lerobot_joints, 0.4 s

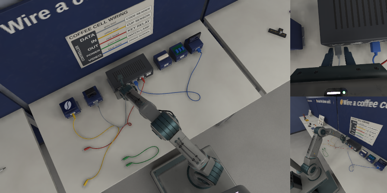R joints -28 41 -17 93 8 21 11, 700 157 47, 47 0 -88, 0 -100 0, 29. Torso joints 432. Base. Camera 121 313 1441, 32 -17 -93, -49 -87 -1
{"j1.pos": -28.3, "j2.pos": 40.8, "j3.pos": -17.2, "j4.pos": 92.6, "j5.pos": 8.4, "j6.pos": 20.8, "j7.pos": 10.8, "grip.pos": 26, "t1.pos": 431.6, "forward.pos": 0.0, "left.pos": 0.0, "turn_left.pos": 0.0}

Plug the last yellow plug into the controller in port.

{"j1.pos": -28.9, "j2.pos": 40.0, "j3.pos": -17.7, "j4.pos": 93.2, "j5.pos": 8.2, "j6.pos": 21.2, "j7.pos": 11.1, "grip.pos": 26, "t1.pos": 431.8, "forward.pos": -0.2, "left.pos": 0.0, "turn_left.pos": 0.0}
